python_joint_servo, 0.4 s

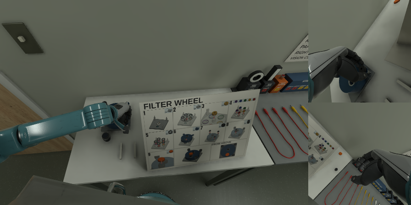R joints 40 57 5 99 71 -98 -11, 468 -438 343, 0 0 -100, 92 39 0, 34, tips 15 22 125, 24 72 125, 6 71 125. L joints 31 49 -58 122 14 -71 62, 417 198 71, 1 0 -100, -100 6 -1, 26, tips 15 -26 124, 24 -67 125, 6 -67 125. Torso joints 370. Base. Head 10 52. Camera 122 13 619, 60 11 -79, 18 -98 0
right.servo_j([0.696, 0.989, 0.090, 1.735, 1.243, -1.714, -0.194])
right.gripper.move(0.034)
right.move_thumb(0.015, 0.022, 0.125)
right.move_index(0.024, 0.072, 0.125)
right.move_middle(0.006, 0.071, 0.125)
left.servo_j([0.533, 0.857, -1.019, 2.121, 0.250, -1.240, 1.090])
left.gripper.move(0.026)
left.move_thumb(0.015, -0.026, 0.124)
left.move_index(0.024, -0.067, 0.125)
left.move_middle(0.006, -0.067, 0.125)
torso.move(0.370)
base.move(0.000, 0.000, 0.000)
head.move(0.181, 0.909)

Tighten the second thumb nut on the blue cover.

right.move_thumb(0.015, 0.022, 0.124)
left.servo_j([0.558, 0.900, -1.035, 2.105, 0.333, -1.127, 0.969])
left.gripper.move(0.015)
left.move_thumb(0.015, -0.030, 0.124)
left.move_index(0.024, -0.059, 0.125)
left.move_middle(0.006, -0.061, 0.125)
